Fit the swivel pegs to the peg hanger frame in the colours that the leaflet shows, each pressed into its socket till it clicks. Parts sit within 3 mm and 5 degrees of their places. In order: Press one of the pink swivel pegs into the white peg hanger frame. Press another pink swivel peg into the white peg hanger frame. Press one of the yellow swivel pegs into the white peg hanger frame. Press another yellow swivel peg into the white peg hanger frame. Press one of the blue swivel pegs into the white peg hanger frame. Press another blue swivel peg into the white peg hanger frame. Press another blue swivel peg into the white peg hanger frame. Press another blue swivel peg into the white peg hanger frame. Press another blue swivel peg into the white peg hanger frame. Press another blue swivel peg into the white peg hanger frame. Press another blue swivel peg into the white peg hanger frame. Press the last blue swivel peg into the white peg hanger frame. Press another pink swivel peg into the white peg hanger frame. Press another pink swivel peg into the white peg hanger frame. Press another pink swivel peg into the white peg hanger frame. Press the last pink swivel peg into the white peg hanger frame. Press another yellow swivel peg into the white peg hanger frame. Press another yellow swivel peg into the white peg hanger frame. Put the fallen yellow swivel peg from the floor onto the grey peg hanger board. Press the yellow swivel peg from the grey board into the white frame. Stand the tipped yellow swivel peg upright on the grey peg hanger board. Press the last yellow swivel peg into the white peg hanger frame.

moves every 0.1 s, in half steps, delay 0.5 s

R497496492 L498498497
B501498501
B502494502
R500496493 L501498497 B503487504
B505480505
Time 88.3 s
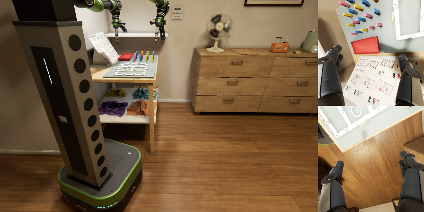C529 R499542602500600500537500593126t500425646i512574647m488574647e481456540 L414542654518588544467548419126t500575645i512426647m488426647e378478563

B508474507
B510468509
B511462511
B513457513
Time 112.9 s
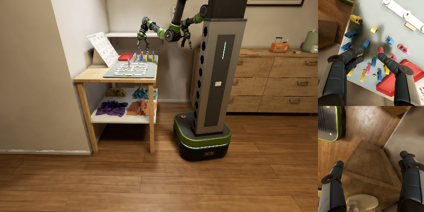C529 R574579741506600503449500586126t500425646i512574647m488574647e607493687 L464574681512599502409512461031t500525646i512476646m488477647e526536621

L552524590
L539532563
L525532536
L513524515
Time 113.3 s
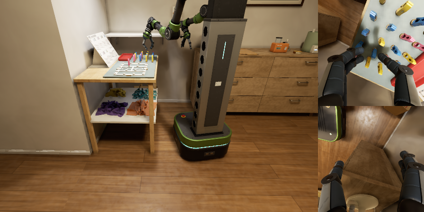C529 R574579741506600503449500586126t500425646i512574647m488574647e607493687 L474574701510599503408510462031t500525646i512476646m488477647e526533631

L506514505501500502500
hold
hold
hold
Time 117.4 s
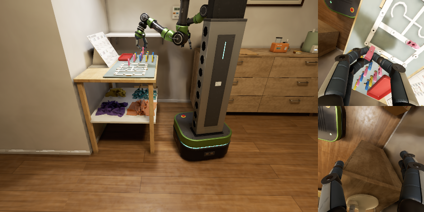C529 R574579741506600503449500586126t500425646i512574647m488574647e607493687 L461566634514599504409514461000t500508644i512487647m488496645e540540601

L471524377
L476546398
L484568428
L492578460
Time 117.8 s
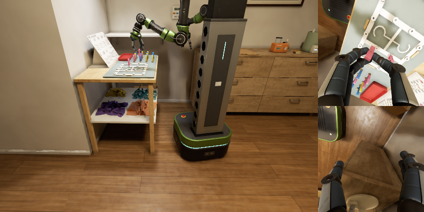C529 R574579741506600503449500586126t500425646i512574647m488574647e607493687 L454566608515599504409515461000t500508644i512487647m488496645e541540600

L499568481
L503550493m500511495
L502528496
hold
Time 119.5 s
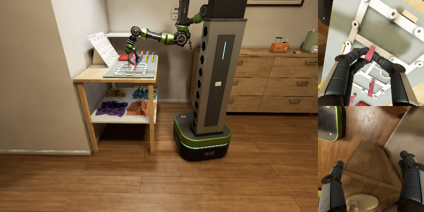C529 R574579741506600503449500586126t500425646i512574647m488574647e607493687 L448587588518598503410518461000t500508644i512487647m488496645e540540599

L504508499t500486493i500521490m500508496
L504506499t500495498i500508497m500503499
L504502499t500501500i500499500m500499500
L503498498t500502500i500498500m500498500
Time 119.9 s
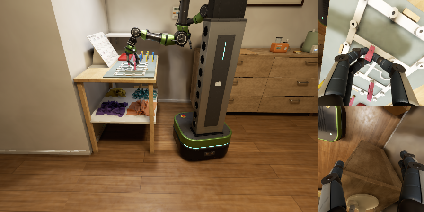C529 R575579741506600503449500586126t500425646i512574647m488574647e607493687 L448589588518598503410517461000t500508644i512487646m488496645e540540599

L503486498t500503500i500497500m500497500
L504468499t500504500i500497500m500496500
L504442502t500513501i500489500m500482501
L505426514t500512501i500490500
L503428544t500510501i500495500m500487501
L504444580
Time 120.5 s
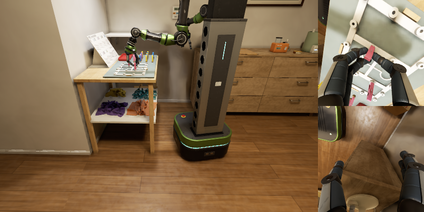C529 R574579741506600503449500586126t500425646i512574647m488574647e607493687 L448588588518598503410518461004t500510644i512484647m488494645e540541599

L504466611501500502500m500498501
L506482632i500501500
L507492641501502502500
L507496644502502503500
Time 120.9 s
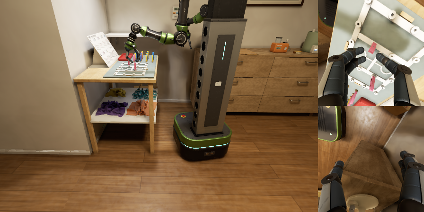C529 R574579741506600503449500586126t500425646i512574647m488574647e607493687 L449578590518598503410517461029t500523645i512475647m488478646e539540599

L508498645
L508500645502500503500
L506498646
L506498646502500503500
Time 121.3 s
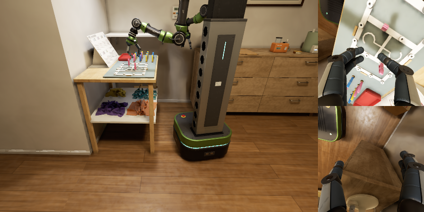C529 R574579741506600503449500586126t500425646i512574647m488574647e607493687 L449574607517599502409517461031t500524645i512476647m488476647e538540600

L506498646
L508498645502500503500
L507498644
L508496645502500503500
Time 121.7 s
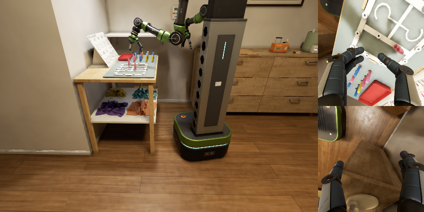C529 R574579741506600503449500586126t500425646i512574647m488574647e607493687 L450574634515599502409515462031t500524645i512476647m488476647e533540604

L508496645
L508496645502500503500
L508498645
L508498645502500503500
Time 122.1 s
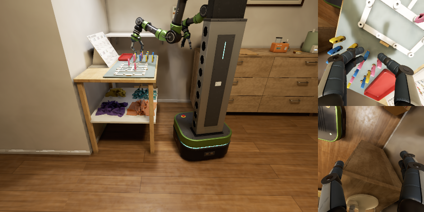C529 R574579741506600503449500586126t500425646i512574647m488574647e607493687 L450574656514599503409514462031t500524645i512476647m488476647e528539610

L507498644502500503500
L506500639502502503500
L506514622502502503500
L506526600
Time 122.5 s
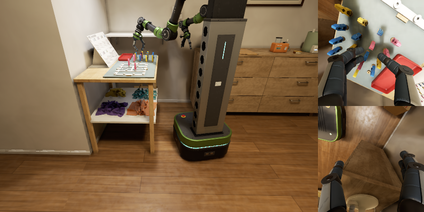C529 R574579741506600503449500586126t500425646i512574647m488574647e607493687 L451574680512599503408512462031t500524645i512476647m488476647e520535622

L505534564
L504530534
L504520512
hold
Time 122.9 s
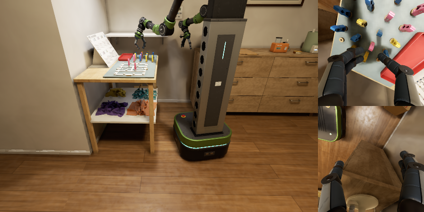C529 R574579742506600503449500586126t500425646i512574647m488574647e607493687 L451575706511599503408511462031t500524645i512476647m488476647e513525641

hold
hold
hold
L501520497t500496500i500505500m500505500
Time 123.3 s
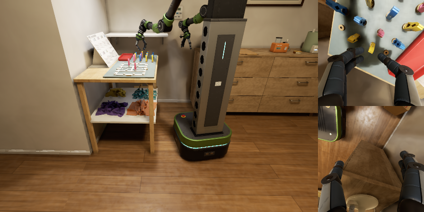C529 R574579742506600503449500586126t500425646i512574647m488574647e607493687 L452581715510599503408511463031t500524645i512476647m488476647e511521647

L499538498
L501548497t500496500i500505500m500505500
L502540499t500496500i500505500m500505500
L502526499t500496500i500505500m500505500
Lt500496500i500505500m500505500
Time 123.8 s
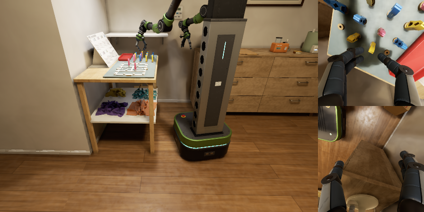C529 R574579741506600503449500586126t500425646i512574647m488574647e607493687 L452581715510599504408511463031t500524645i512476647m488476647e511521647

Lt500496500i500505500m500505500
Lt500496500i500505500m500505500
Lt500496501i500505500m500506500
L503496498t500496501i500505500m500506500
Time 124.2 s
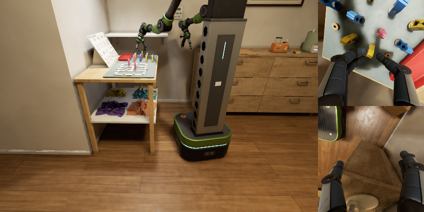C529 R574579741506600503449500586126t500425646i512574647m488574647e607493687 L452588715510599504408511463021t500520645i512482647m488482647e511520648

L503484498t500501500i500501500m500506500
L503468498t500495498i500505498m500503499
L503436498t500485493i500512494m500509495
L503408493t500477488i500518491m500515491
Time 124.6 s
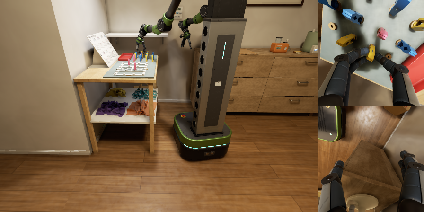C529 R574579741506600503449500586126t500425646i512574647m488574647e607493687 L452590715510599504408511463009t500514645i512488647m488488647e510520648

L501394477t500476487i500521490m500516492
L500396454t500478488i500522489m500513493
L499422421499500498500t500479489i500523489m500512494
L498450392
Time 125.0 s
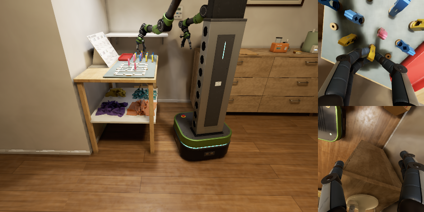C529 R574579741506600503449500586126t500425646i512574647m488574647e607493687 L452587715510599504408511463004t500513646i512489647m488494646e511521647

L498474370498498497500m500511494
L498488360
L499496357499500496500
L501498356499500496500
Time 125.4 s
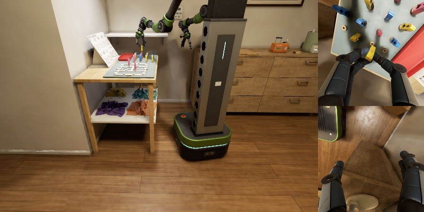C529 R574579742506600503449500586126t500425646i512574647m488574647e607493687 L452571711510599504408511463000t500509644i512489647m488497644e512524643

L501498356
L501498356498498497500
L499498357i500524488m500511495
L498498356498500497500
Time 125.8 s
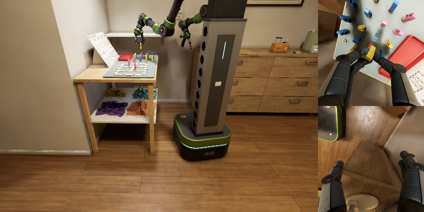C529 R574579741506600503449500586126t500425646i512574647m488574647e607493687 L451566691511599504408512462000t500509644i512489647m488497644e516531629

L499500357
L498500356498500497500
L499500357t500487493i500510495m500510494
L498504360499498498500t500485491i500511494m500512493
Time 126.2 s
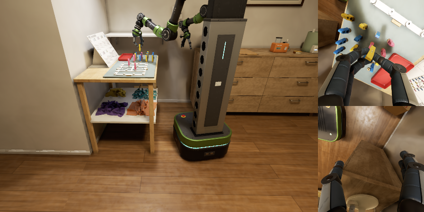C529 R574579741506600503449500586126t500425646i512574647m488574647e607493687 L450566667513599504409514462000t500509644i512489647m488498644e522537616

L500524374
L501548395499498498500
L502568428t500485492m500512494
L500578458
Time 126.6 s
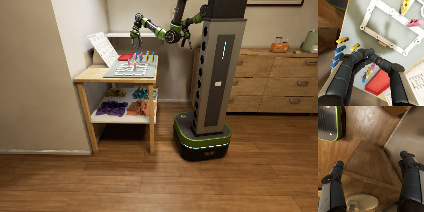C529 R574579741506600503449500586126t500425646i512574647m488574647e607493687 L450567644515599504409515462000t500503641i512499643m488499644e529539607

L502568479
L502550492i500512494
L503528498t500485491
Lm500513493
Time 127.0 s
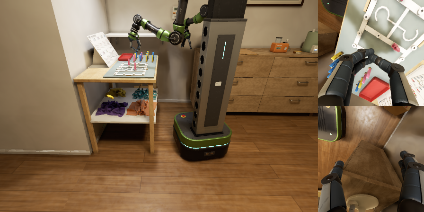C529 R574579741506600503449500586126t500425646i512574647m488574647e607493687 L449570625516599504409516461000t500502641i512499643m488499643e534540603

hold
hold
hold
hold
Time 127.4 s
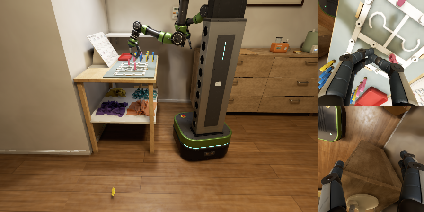C529 R574579741506600503449500586126t500425646i512574647m488574647e607493687 L449581620517599503410517460000t500502641i512499643m488499644e537540601

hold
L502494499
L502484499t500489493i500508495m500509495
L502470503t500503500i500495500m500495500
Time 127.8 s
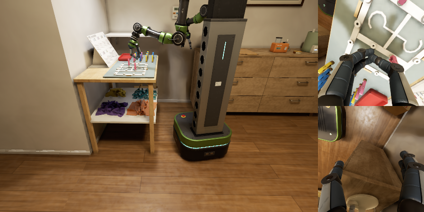C529 R574579741506600503449500586126t500425646i512574647m488574647e607493687 L449583620516599503410516460000t500502641i512499644m488499644e538540601

L506456523t500518504i500484503m500482503
L511450548t500521504i500483503m500480503
L519458584501502502500t500518503i500483502m500482502
L524474612
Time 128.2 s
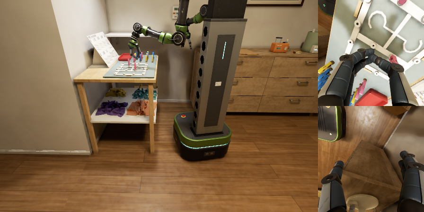C529 R574579741506600503449500586126t500425646i512574647m488574647e607493687 L449583620516599503410516460000t500502641i512499644m488499644e538540601

L528486632501502502500
L528494639501500502500
L529496640501500502500
L529498640502500503500
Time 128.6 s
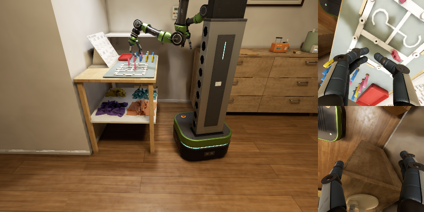C529 R574579741506600503449500586126t500425646i512574647m488574647e607493687 L451576627516599503409516461023t500521645i512482646m488480646e536540602

L529498640
L530498639502500503500
L530496639
L530496639502502503500
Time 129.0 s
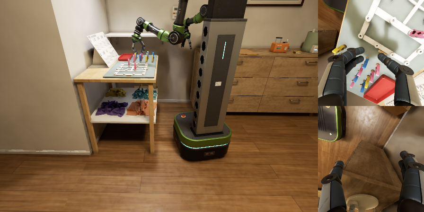C529 R574579741506600503449500586126t500425646i512574647m488574647e607493687 L455574649514599503409514461031t500525645i512477646m488476646e532539607

L529496640
L528498639502502503500
L529500638
L529502633502500503500
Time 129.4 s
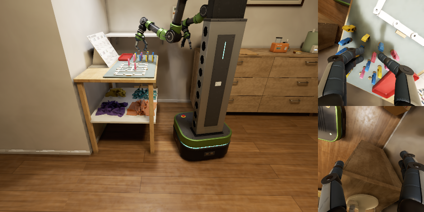C529 R574579741506600503449500586126t500425646i512574647m488574647e607493687 L459574673513599503409513461031t500525645i512477646m488476646e526537617

L525514617
L521526595
L515534560501500502500
L510532532
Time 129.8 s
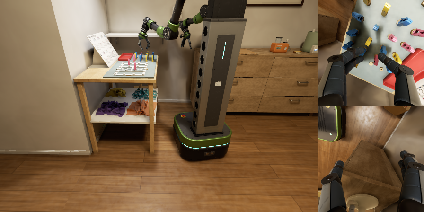C529 R574579741506600503449500586126t500425646i512574647m488574647e607493687 L463574696511599504408512462031t500525645i512477646m488476646e522533630

L505520511
hold
hold
hold
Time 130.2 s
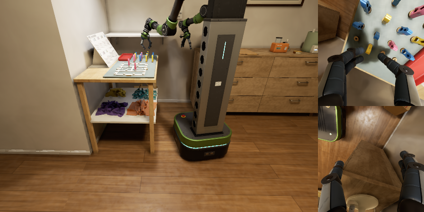C529 R574579742506600503449500586126t500425646i512574647m488574647e607493687 L466577712510599504408511462031t500525645i512477646m488476646e520528640

L502520499t500497500i500503500m500503500
L502540499t500496500i500504500m500504500
L503548498t500496500m500504500
L503540498t500496500i500504500m500504500
